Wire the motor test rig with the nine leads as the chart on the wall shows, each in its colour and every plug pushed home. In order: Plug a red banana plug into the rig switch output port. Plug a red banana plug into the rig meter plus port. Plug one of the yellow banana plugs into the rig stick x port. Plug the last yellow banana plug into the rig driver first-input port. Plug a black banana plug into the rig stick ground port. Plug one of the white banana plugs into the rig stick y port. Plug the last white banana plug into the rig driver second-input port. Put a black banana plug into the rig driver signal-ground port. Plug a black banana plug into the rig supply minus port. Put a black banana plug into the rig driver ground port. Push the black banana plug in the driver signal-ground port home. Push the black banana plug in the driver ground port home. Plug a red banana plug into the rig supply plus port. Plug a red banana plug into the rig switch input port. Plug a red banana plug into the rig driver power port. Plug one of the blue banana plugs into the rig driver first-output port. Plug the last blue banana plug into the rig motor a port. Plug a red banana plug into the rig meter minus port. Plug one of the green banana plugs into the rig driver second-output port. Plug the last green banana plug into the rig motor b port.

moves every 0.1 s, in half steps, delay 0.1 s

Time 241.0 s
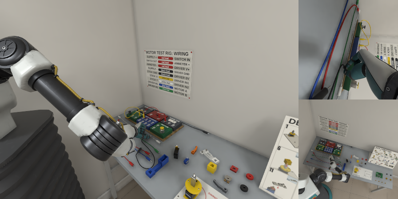C524 R486641429572566523470500595000t515536624i516556626m507545563r490542556l478542551e463562330

R486498511499538498500
R486500511499538498500
R487502513499538498500
R489504512499536498500
R490506510499532498500
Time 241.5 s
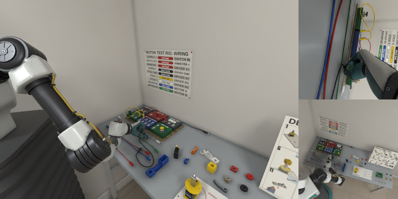C524 R483641431575566499501500600000t515536624i516556626m507545563r490542556l478542551e449575333

R492504506500520500500
R495502504
Rt504509497r500501499
hold
hold
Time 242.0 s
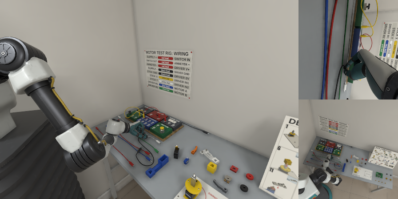C524 R483642431575566490513500599000t514536624i516556626m507545563r490543556l478542551e443581338

Rt502505499i500495499
Rt500501500i500499500
Rt500498500i500502500
Rt500496500i500504500
Rt501491500i500510499m500500502r500499502l500499501
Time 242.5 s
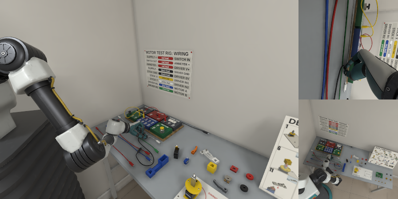C524 R482642431575566490513500599003t513534624i516558626m507545563r490543556l478542551e443581338

Rt501488500i499515499m500498504r500497503l500499504
Rt501493500i499516499m500497505r500498506l500499503
Ri499512499m500499506r500499504l501499505
Rm500500506
Ri500498501m500501505r500500502l500500503
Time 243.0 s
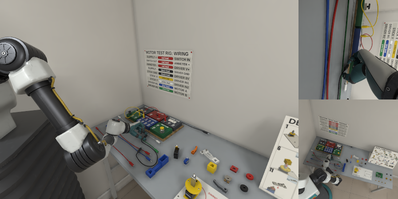C524 R483642431574566490513500599021t514523624i515575624m507543570r490540561l478540556e443581338

Rt501501500i500494501r500500502l500500502
Rr500500502
Rt501502500i501500500r500500503l501499502
Rt501507499i501496499r500500502l501499501
Rt501506499i501497499m500500497r500500499l501500498
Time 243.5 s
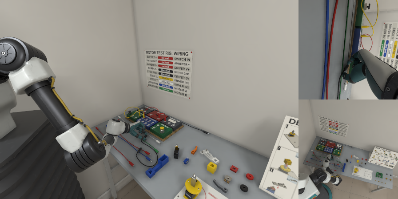C524 R483642431575566490513500599018t515525624i515572625m507543573r490540565l478539559e443581338

Rt500503500i500497500r500500497
R498488501502500499500i500498500m500500497
R498470501503500500500t500502500m500500497r500501498l500501498
R500454500506500508500t500500499i500498500r500501498
R503450500506500521500t500495500i499501501m500499504r500501503l500500502
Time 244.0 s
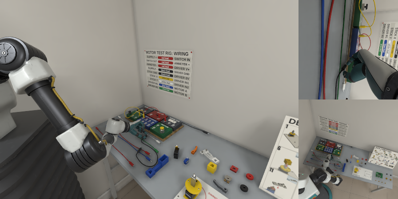C524 R483639431574566491512499599011t515530624i516568625m507544569r490541562l479540556e444580337

R504454499505500529500m500499504l500500502
R504456502502500532500
R501466502500500528500m499501502r500500502l500500501
R500484503496500521500r500499501
R497502503497500513500
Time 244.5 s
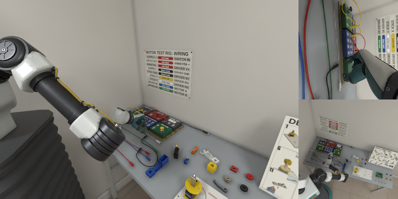C524 R483630431557582494513499599017t515524624i515570626m506543573r490541565l478540558e461566335

Rl500499501
hold
R498496501500500500500
hold
hold
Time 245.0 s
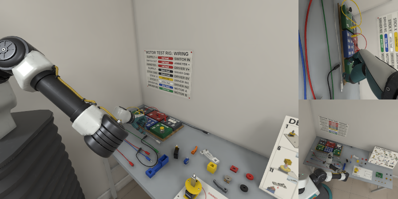C524 R483631431554584493513500599017t515524624i515570626m506543574r490540566l478539559e463564335

R498498501l501500500
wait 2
R497488500506490495500
R497478497511480488500
R496476495516470485500
R496482495516466485500
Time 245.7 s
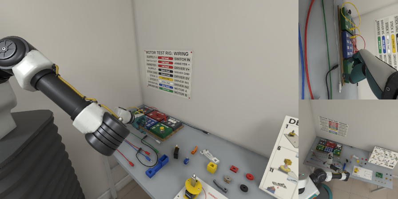C524 R483630431557582499507496600017t515524624i515570626m506543574r490540566l479539559e466560334

R496490495513464487500
R497494497510462487500
R496494498506462485500
R496496498503462485500
R496498498502462486500
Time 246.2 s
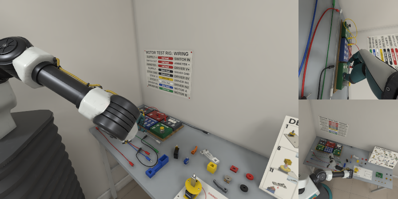C524 R483627431563573526476487596017t515524624i515570626m506543574r490540566l479539559e475547333

R497502497500462487500
R497506497498462488500
R497506500498462488500
R497506500497462490500
R499508498495464491500
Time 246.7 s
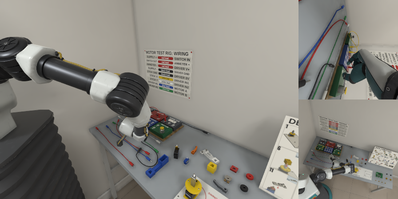C524 R482628430559566547443492582017t515524624i515570626m506543574r490540566l479539559e483533343

R499514498494468492500
R497518500492474493500
R498512501492484496500
hold
hold
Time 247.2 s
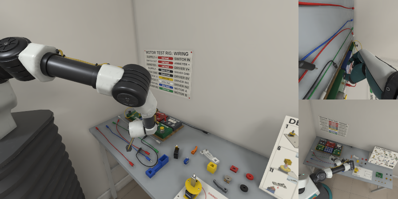C524 R483632430551565556427499568017t515524624i515570626m506543574r490540566l479539559e484532348

hold
hold
R496496501
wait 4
R497494500
hold
hold
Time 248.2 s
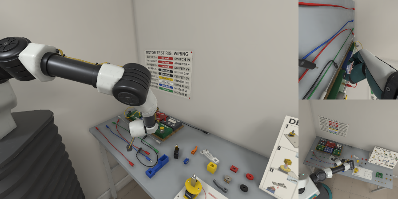C524 R483632430551566556426500567017t515524624i515570626m506543574r490540566l479539559e484531348

hold
R496514501502496499500t500504500i500493499
R496532501502492499500
R497542500499490498500t500504500i500494500
R500538500499490498500t500504500i500496500
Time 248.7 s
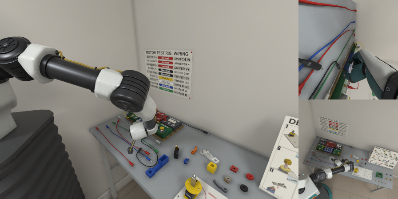C524 R482636430549565558424500565011t515527624i515564625m506543574r490540566l479539559e483535346

R500530500i500496500
R497524500t500504500i501495500
R494514499t500504500i501495500
R496508501t500504500i501495500
R499506498t500504500i500495500
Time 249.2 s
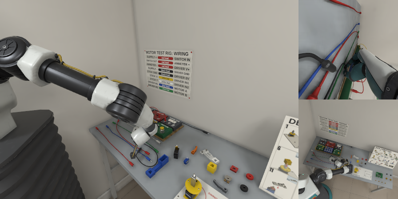C524 R482642431547565560422500562003t515532624i516557625m506543574r490540566l479539559e479544344

Rt500502499i500499499
R502502496t501507498i501495498m500500498r500500498l500500499
R500498497t501509497i501493497m501500497r500500497l500500497
Rt501508498l501500497
R499498498497500500500i501491497m500500497r500500497
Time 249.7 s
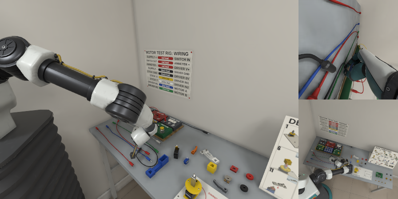C524 R482642431547565560422500562000t515535624i516557625m506544572r490540564l479539557e479544344

Rm500500497r500500497l501501498
Rm500500497l500500498
Rm500500497r500500497l500500498
R500488497503500503500m500500497l500500498
R500470497506498511500
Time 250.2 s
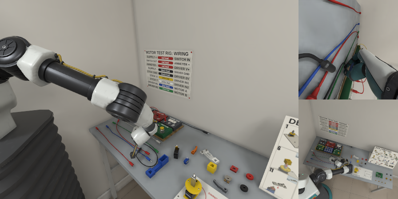C524 R482642431547565559422500562000t515535624i516557625m507544568r490540560l479539554e479544344

R500458497512500518500t501506499i501493498m500500497r500501498l500501498
R499458498517506525500t501503499i501495499m500501498l500501499
R497468497523514528500t501505499r500502500l500501500
R497472497524518530500t501506498i501494498m500500501
R497476497524518527500t501507498i501493497m500500501r499501500
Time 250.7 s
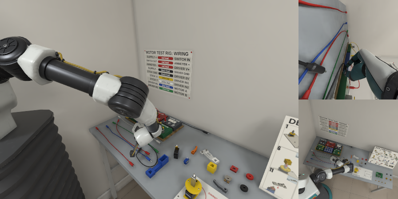C524 R482634430538564567429474565001t515534624i516556626m507545565r490542558l479541553e481540343

R499476498524518527500i501494498
R497478500524520527500i501494498m500500499
R497476500524520527500t501504499i501496499m499500500
R497476500524520527500i500496499m500500501r500500501l500500501
R496474498526520526500m500499502
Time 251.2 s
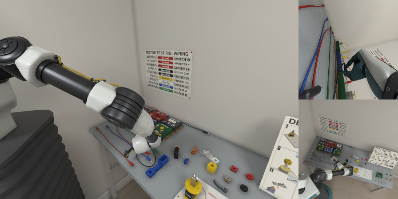C524 R482630430535559573446449567001t515534624i516556626m506545565r490542558l478541553e478545339

R496472498526522526500r500500502
R496468498524522524500
R496464501524522524500
R494460499524522524500m500500501l501499501
R494456499524524524500
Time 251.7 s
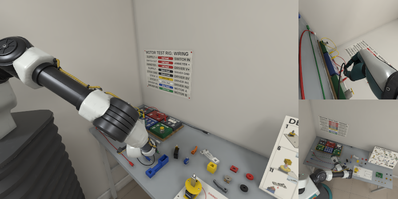C524 R482622429537551578472427562001t515534624i516556626m506544567r490542560l478541554e473550333

R493448501525526521500
R491442502523530520500
R491436502521530519500
R491432502521530519500t501505499i501494498r500500499
R491428502518532519500t501506498i501493497m500501499l500501499
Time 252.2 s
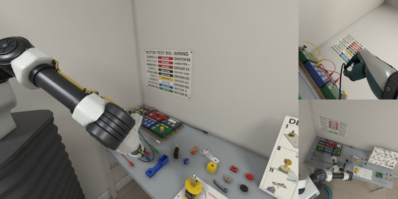C524 R481609429546544577500413550001t515534624i516556626m506544568r490542560l479540555e470552329

R491426502518532519500t501507498i501492497m500501498r500500498
R490424503516532520500t501509497m500500497r500501497l500501498
R488424504516532520500m500500497l500501498
R488424507515534522500r500501498
R486424511514532524500m500501498
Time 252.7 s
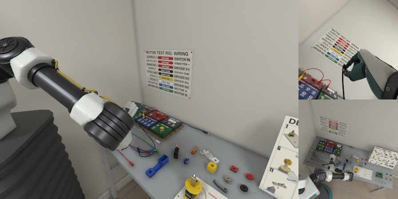C524 R480591429558543569526410534001t515534624i516555625m507544564r490543557l478541552e470550326

R482422519511530527500
R477428532509524531500
R470438545505518535500
R466452553502512537500t502505499i501495499
R465466559501506540500t501503499i500497499m500499502r500499501l501499501
